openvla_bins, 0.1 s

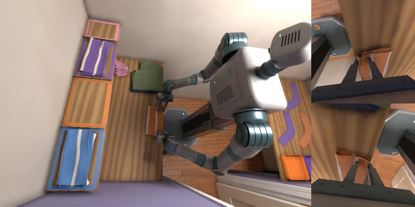R 43 55 1265, -23 74 64, 97 9 24, 39. L 39 233 1197, -23 -15 96, -97 -10 -24, 39. Base. Camera 1202, 17 -34 -92

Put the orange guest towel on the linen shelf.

127 128 128 128 128 128 57 126 128 127 128 128 128 57 128 128 128
